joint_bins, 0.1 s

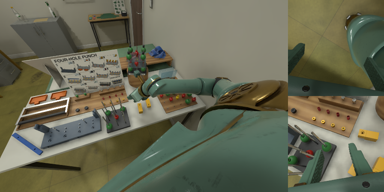R joints 27 57 -44 135 49 -83 -107, 435 -219 980, 65 17 -74, 25 -97 0, 46. L joints -47 53 -14 125 39 -71 62, 97 335 749, 0 0 -100, 0 -100 0, 110. Torso joints 387. Base. Head -38 51. Camera 109 -47 1419, 49 -39 -78, -62 -79 0

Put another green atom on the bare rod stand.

120 134 132 129 120 128 143 107 128 128 128 128 128 128 128 255 128 128 128 128 128 128
